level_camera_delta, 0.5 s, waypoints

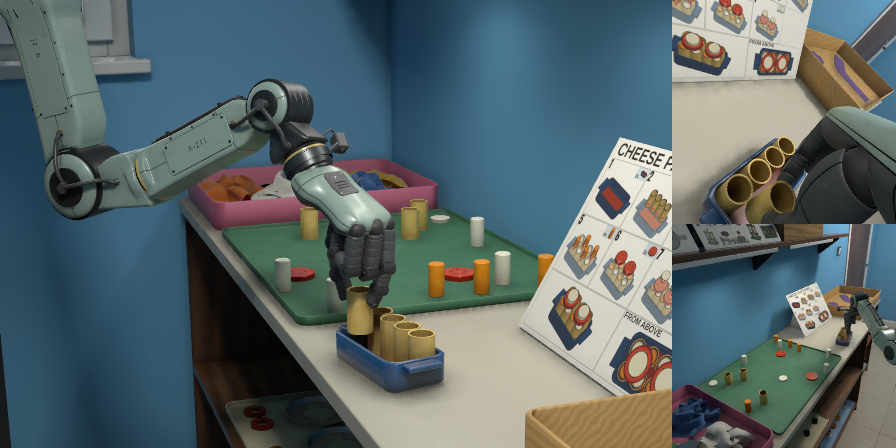R 23 402 1340, 0 100 0, 70 0 -71, 16, tips 20 31 148, 20 78 150, 8 53 77, -13 51 68. Base. Camera 501, 0 23 97, 100 2 0

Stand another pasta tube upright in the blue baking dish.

R500512501500500500485t501511497i501489497m500500500r500500500 B500500500
